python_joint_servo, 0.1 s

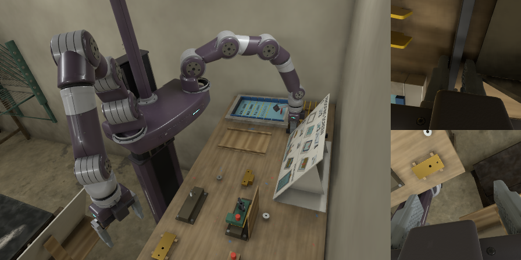R joints 43 21 14 111 0 34 -43, 322 -432 297, 0 0 -100, 0 -100 0, 94. L joints 45 70 21 65 0 24 -27, 380 505 26, 0 0 -100, 30 -95 0, 20. Torso joints 893. Base. Camera 822 -565 904, -60 55 -59, 75 65 -15
right.servo_j([0.752, 0.361, 0.250, 1.930, 0.000, 0.601, -0.752])
right.gripper.move(0.094)
left.servo_j([0.779, 1.216, 0.372, 1.136, -0.002, 0.415, -0.474])
left.gripper.move(0.020)
torso.move(0.893)
base.move(0.000, 0.000, 0.000)

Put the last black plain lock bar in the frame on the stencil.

left.servo_j([0.779, 1.221, 0.373, 1.134, -0.002, 0.412, -0.474])
left.gripper.move(0.021)
